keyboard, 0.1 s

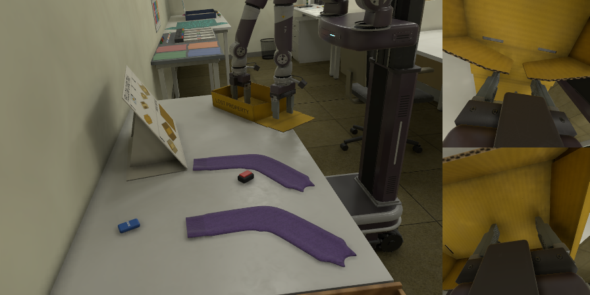R 47 532 1531, 0 100 0, -60 0 80, 80. L 205 528 1319, 0 100 0, 80 0 60, 68. Base. Camera 556, -4 45 89, 100 8 0

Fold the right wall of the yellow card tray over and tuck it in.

R> f5
